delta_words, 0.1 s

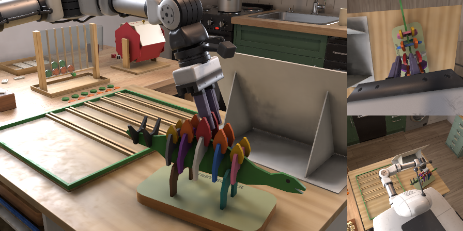R 78 302 725, 29 94 -18, -52 0 -85, 21. Base. Camera 487, 0 37 93, 100 0 0

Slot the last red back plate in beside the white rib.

R right 1 up 9 B500500500
